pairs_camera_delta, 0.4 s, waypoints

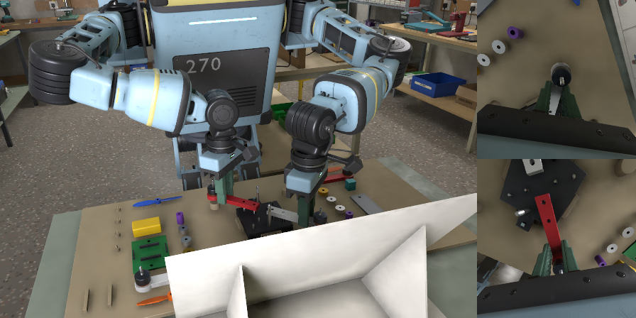R -30 84 880, 4 89 45, -49 41 -77, 19. L 139 120 792, 4 89 45, -48 41 -77, 19. Base. Camera 525, -4 -89 -45

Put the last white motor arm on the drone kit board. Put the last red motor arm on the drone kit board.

R: position x=+0 y=-17 z=-7 grip=-10 | L: position x=-1 y=-15 z=-8 rotation rx=+0.1 ry=+0.0 rz=+0.0 grip=-10 | base forward=+0 left=+0 turn_left=+0.0
